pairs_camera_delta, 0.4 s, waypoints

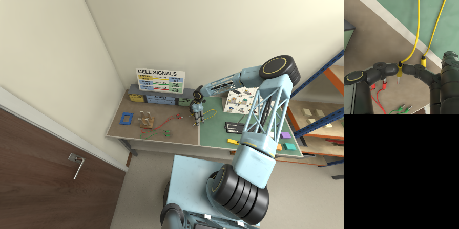R 197 4 1143, -4 60 80, 50 71 -50, 5, tips 0 -19 157, 30 102 174, 0 10 160, -30 100 175. Camera 1008, 0 -55 -84

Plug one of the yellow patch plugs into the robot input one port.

position x=-30 y=-6 z=-3 rotation rx=-0.1 ry=+4.6 rz=+7.1 grip=-5 thumb thumb_x=+0 thumb_y=+17 thumb_z=-9 index index_x=+0 index_y=+6 index_z=-4 middle middle_x=+0 middle_y=-27 middle_z=-20 ring ring_x=+0 ring_y=-1 ring_z=+1
